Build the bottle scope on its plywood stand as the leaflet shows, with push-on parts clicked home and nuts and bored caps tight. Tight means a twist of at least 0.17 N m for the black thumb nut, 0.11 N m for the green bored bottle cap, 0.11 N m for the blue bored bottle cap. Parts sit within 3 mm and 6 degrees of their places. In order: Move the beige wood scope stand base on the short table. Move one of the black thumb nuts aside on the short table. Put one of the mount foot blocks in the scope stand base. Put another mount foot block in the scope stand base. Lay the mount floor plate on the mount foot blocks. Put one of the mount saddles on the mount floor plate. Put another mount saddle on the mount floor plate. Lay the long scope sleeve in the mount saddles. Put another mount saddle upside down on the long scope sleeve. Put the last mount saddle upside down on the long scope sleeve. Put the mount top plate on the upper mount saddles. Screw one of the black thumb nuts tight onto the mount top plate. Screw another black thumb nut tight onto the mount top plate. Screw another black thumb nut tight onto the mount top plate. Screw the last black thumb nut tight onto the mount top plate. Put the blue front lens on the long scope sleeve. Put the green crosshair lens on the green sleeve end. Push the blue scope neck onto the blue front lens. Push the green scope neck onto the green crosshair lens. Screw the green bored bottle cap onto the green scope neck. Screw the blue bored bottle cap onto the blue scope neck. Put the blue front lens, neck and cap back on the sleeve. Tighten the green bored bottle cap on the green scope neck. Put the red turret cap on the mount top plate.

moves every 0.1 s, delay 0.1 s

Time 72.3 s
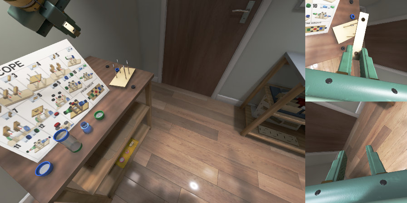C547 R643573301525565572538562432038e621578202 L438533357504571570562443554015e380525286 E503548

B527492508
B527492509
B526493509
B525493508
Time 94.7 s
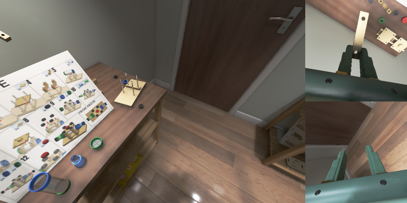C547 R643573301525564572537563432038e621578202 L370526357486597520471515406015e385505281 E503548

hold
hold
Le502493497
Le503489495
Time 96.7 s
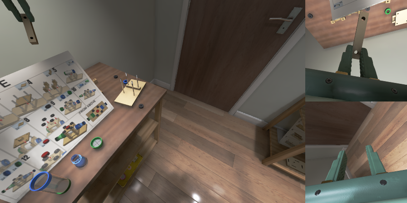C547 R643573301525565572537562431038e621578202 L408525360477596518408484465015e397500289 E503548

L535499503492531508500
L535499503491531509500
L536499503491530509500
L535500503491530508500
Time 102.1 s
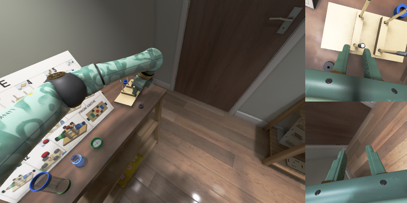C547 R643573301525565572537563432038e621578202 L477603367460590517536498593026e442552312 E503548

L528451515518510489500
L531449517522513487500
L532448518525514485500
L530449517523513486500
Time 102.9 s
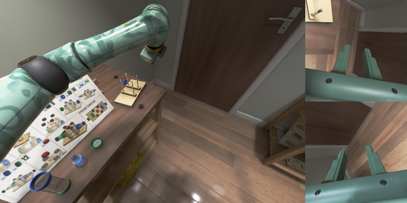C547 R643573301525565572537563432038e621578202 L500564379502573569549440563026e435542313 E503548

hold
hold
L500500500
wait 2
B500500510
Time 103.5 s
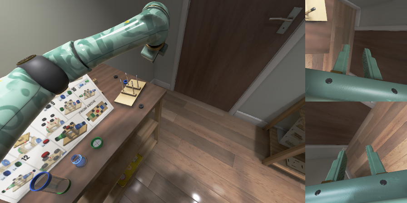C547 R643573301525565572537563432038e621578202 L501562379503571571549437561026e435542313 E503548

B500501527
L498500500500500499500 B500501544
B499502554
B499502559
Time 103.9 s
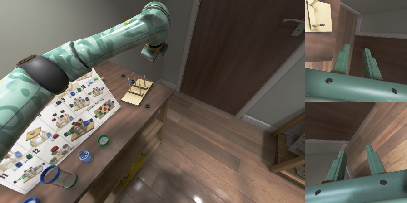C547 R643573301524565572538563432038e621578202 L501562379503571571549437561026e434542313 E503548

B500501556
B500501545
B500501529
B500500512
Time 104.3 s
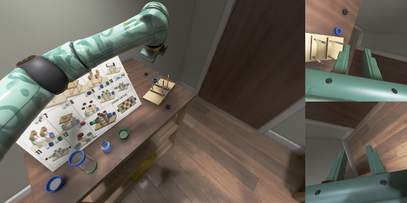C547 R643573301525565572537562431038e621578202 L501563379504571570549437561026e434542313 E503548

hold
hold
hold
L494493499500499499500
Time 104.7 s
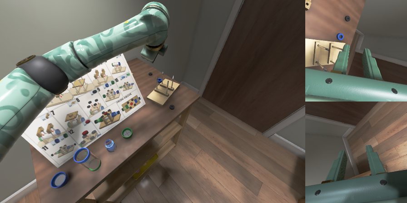C547 R643573301525565572537562431038e621578202 L501563379504571571549437561026e434542313 E503548

L487486497499498497500
L477475496498497495500
L468466495496496493500
L462459494496494492500
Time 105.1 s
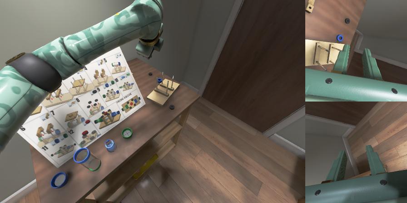C547 R643573301524565572537563432038e621578202 L495557379505572570544436563026e429540312 E503548

L459457494496494492500
L458455494496494491500
L458455494495494491500
L457458493495494491500
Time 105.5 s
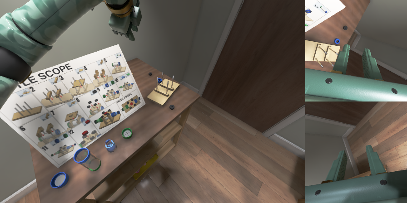C547 R643573301524564572538563432038e621578202 L476536376509575565528435571026e414528309 E503548

L456461493496493491526
L453470493495492490500
L451480493494492489540
L449490493493491489535
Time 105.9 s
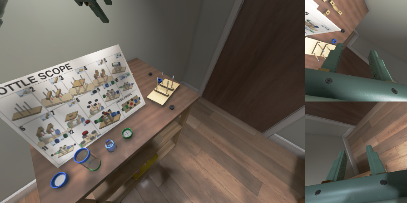C547 R643573301524564572538563432038e621578202 L456521373513578561511438578066e402522303 E503548

L446496492493490489526
L445500491492490489500
L443501491492490489500
L443502492492489489500
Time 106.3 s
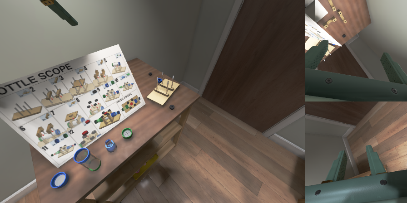C547 R643573301524564572538563432038e621578202 L432520370519582554489447584104e390523294 E503548

L442505491491489489500
L446516491491490489500
L451529493492490491500
L460542495493491493500
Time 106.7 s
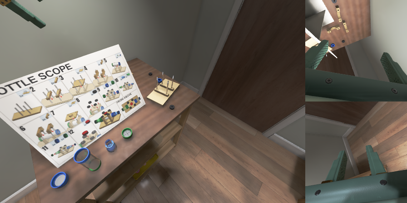C547 R643573301524564572538563432038e621578202 L411523367524584548469460586104e382525288 E503548

L469550495494493494500
L473553495494493495500
L473553496494493495500
L473554496494494495500
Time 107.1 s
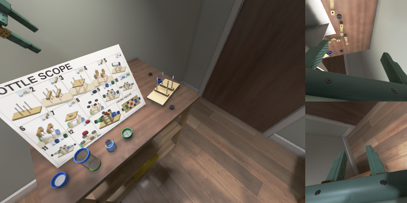C547 R643573301524565572538563432038e621578202 L394547364527587542454474585104e373538279 E503548

L473554495494494495500
L474554495495494495500
L473554496495493495500
L474553496494493495500
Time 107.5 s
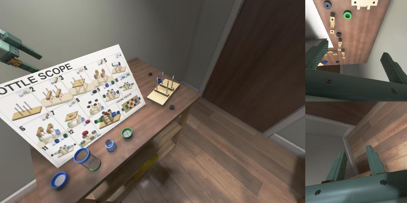C547 R643573301524565572538563432038e621578202 L384568363530588538446484582104e370544274 E503548

L474553496494494495500
L475551496495494496500
L477545496496494496500
L484533497497495497500
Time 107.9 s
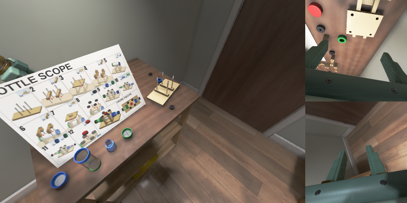C547 R643573301524565572538563432038e621578202 L372592361534588533437495578104e370551272 E503548

L490520498498497499500
L495509498499499500500
L499502499
hold
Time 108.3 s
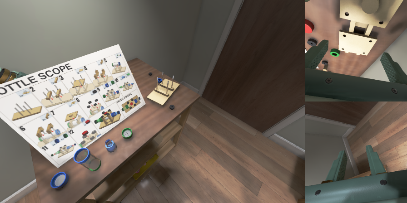C547 R643573301525565572537563432038e621578202 L367602360535588532433500575104e371554274 E503548

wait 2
L500499500
hold
L500499500
hold
L500499500
hold
L500501500
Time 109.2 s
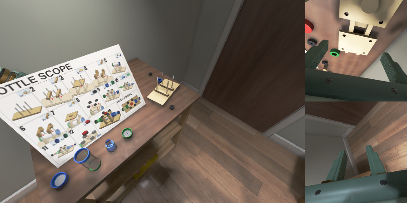C547 R643573301525565572538562432038e621578202 L367602360535588532433500575104e371554274 E503548

L501509502
L502517504
L503520505500499500500
L505519505
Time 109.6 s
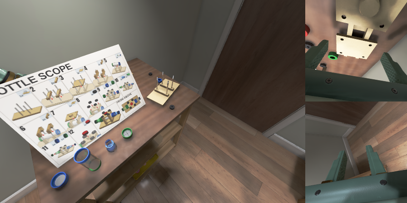C547 R643573301525565572538562432038e621578202 L368608362535588532433500574104e373557276 E503548

L505515505
L505512504
L502507502
hold
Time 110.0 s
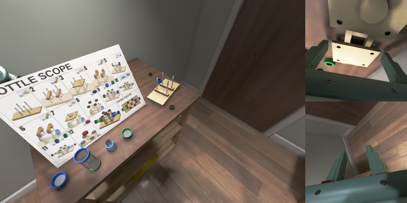C547 R643573301525565572537562432038e621578202 L370614363535588532433500574104e375559278 E503548

hold
L500499499500500500460
L500499499500500500460
L500500500500500500460
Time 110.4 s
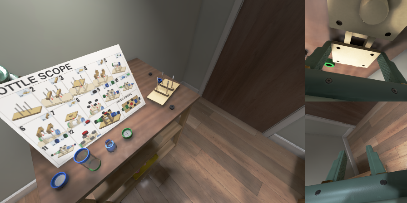C547 R643573301525565572538562432038e621578202 L370614363535588532433500574085e375559278 E503548

L500500500500500500490
L500499500500500500490
L500494500500500500490
L500488500
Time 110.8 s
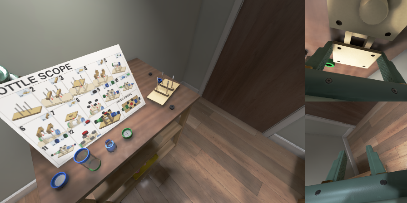C547 R643573301525565572538562432038e621578202 L370613364535588532433500574085e375559278 E503548

L500481499
L500476499e495487498
L500478499
L500485499
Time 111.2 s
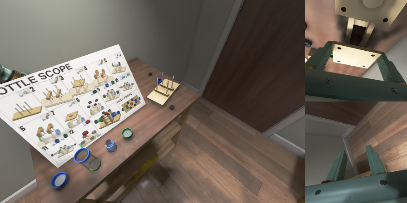C547 R643573301525564572538562432038e621578202 L370605364534588532433499574085e374556277 E503548

L500493500
hold
hold
hold
L504492500
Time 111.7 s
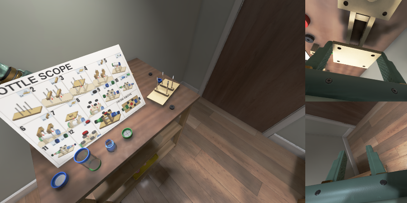C547 R643573301525565572537563432038e621578202 L370603364535588532433500574085e373554277 E503548

L509482500
L516467500500499500500
L522455501
L526448501500499500500
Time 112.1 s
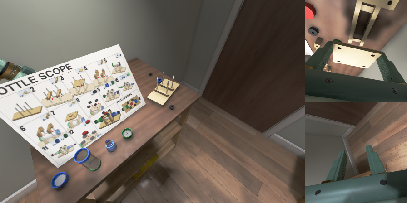C547 R643573301525565572538562432038e621578202 L375592364534588532432499573085e372550276 E503548

L528445501500498499500
L529444501
L530444502499499499500
L530443502
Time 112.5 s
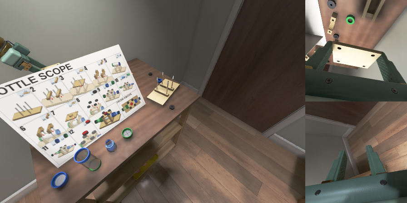C547 R643573301525564572538562432038e621578202 L385572365534588533430500572085e372544277 E503548

L529444502500499500500
L528444501500498500500
L529443501
L530445502500499500500
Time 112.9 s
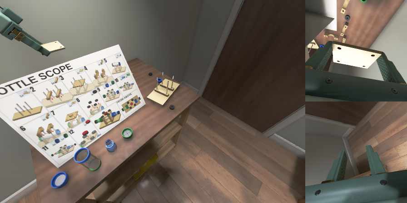C547 R643573301525564572538562432038e621578202 L400544366533588533429500570085e379531286 E503548

L533448502500498500500
L541456502500498500500
L550467503500498499500
L557481504500497499500
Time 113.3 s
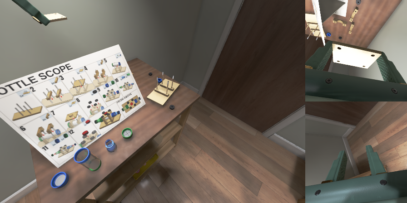C547 R643573301525564572538562432038e621578202 L413525367532589533427500568085e387520292 E503548

L561493504501497500500
L562498504501497500500
L562500504500498499500
L562501504500498499500
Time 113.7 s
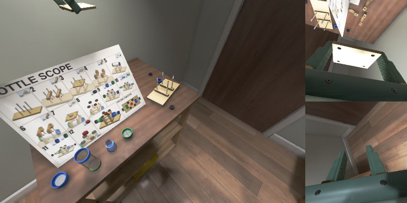C547 R643573301525565572537562431038e621578202 L443520369530589535423500564085e401515299 E503548

L561505504500497499500
L558515503501497499500
L553528503501498499500
L544540503500498499500
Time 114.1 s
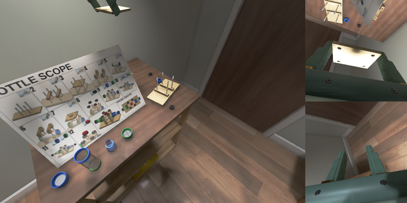C547 R643573301525565572537562431038e621578202 L469525371529588537421500561085e413516305 E503548

L538547503
L536550503500499499500
L535551502501498500500e514524509
L535551502501498500500e516523508
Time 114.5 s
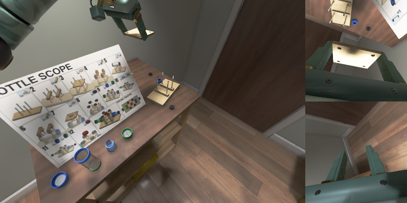C547 R643573301525565572537562431038e621578202 L486546372528589537419501559085e420526310 E503548

L535551502
L534551503500499499500
L533550503500498499500
L529545502
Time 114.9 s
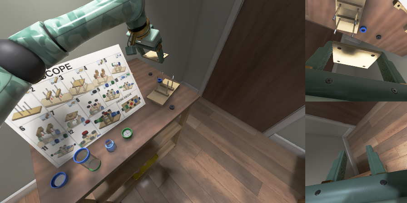C547 R643573301525565572537562431038e621578202 L502568373528588538418502557085e430537312 E503548

L523538501501499500500
L512529501
L503520500
L499510500
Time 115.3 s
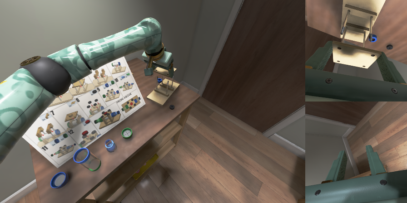C547 R643573301525565572537562431038e621578202 L510582373527588538417501556085e435543313 E503548

hold
hold
hold
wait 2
L499500500
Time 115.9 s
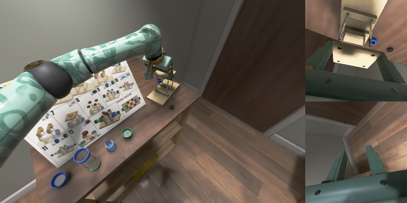C547 R643573301525565572537563432038e621578202 L510585373527588539417501556085e435545313 E503548

hold
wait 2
L501502499
L503505499
L503506499
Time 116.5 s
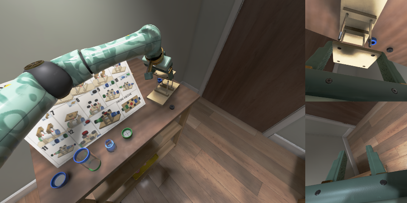C547 R643573301525565572537563432038e621578202 L510586373527588539417501556085e435545313 E503548

L502506499
L501506499
L500505499
L500505499
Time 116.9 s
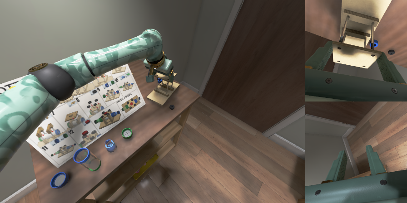C547 R643573301525565572537563432038e621578202 L511589373527588539417501556085e436547312 E503548

L500504499
L500502500
hold
hold
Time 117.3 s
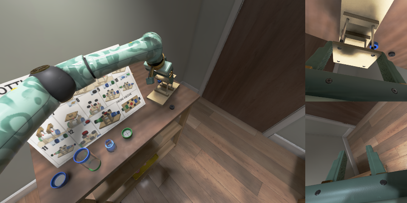C547 R643573301525565572537563432038e621578202 L511590373527588539417501556085e436548312 E503548

L500508499
L500517499
L500525500
L499529500
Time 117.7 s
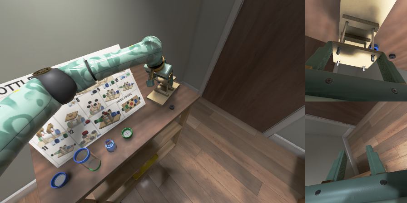C547 R643573301525565572537563432038e621578202 L511594373527588539417501556085e436550312 E503548

L499529499
L500525499
L500518500
L500511500500500500514
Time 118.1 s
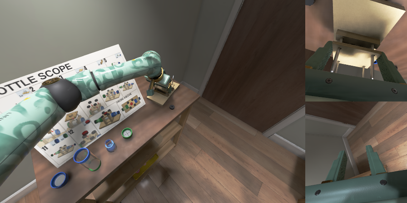C547 R643573301525565572537562432038e621578202 L511607373527588538417501556085e437557311 E503548

L499506499499500500511
hold
L500500500
hold
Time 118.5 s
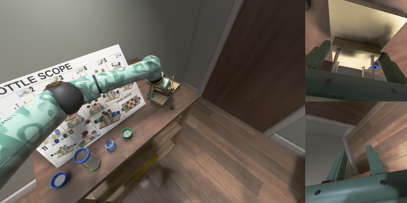C547 R643573301525565572537562431038e621578201 L511610373527589538417501556096e437559310 E503548

hold
hold
Le499495501
Le499488503
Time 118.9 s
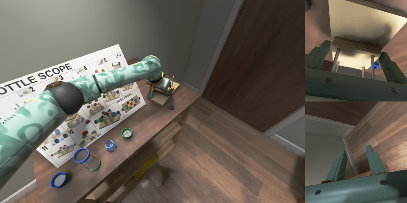C547 R643573301525565572537562432038e621578202 L511610373527589538417501556096e437559311 E503548

L500498500e499483503
Le500481503
Le500480503
hold
